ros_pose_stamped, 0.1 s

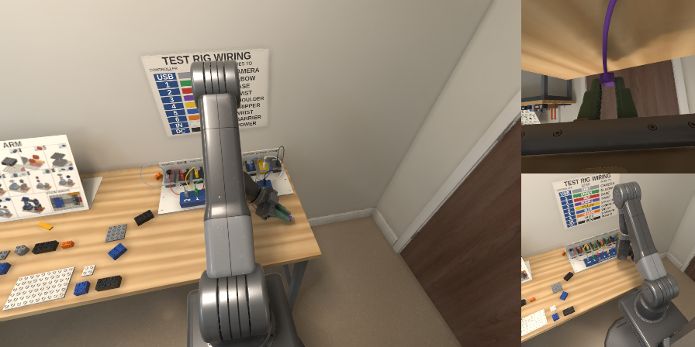R 383 -216 48, -31 -72 -62, 92 -40 0, 16. Base. Head -12 44. Camera -87 -18 755, 70 -15 -70, -21 -98 0
pose: {position: {x: 0.3832, y: -0.2156, z: 0.0483}, orientation: {x: 0.751, y: 0.495, z: -0.366, w: 0.239}}
gripper: {position: 0.0160}
base: {forward: 0.0000, left: 0.0000, turn_left: 0.000}
head: {pan: -0.209, tilt: 0.769}

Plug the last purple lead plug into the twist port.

pose: {position: {x: 0.3839, y: -0.2141, z: 0.0995}, orientation: {x: 0.751, y: 0.495, z: -0.365, w: 0.238}}
gripper: {position: 0.0000}
base: {forward: -0.0001, left: 0.0000, turn_left: 0.000}
head: {pan: -0.207, tilt: 0.767}
